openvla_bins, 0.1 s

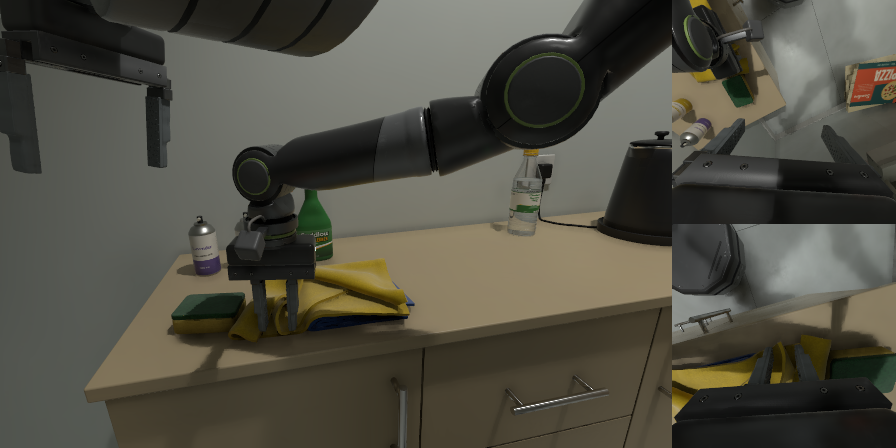R -82 136 468, 1 96 28, -100 2 -1, 30. L -225 -65 318, -11 96 25, -38 19 -91, 110. Camera 286, -4 -96 -29

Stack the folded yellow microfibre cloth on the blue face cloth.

128 128 128 128 128 128 70 128 128 128 128 128 128 255
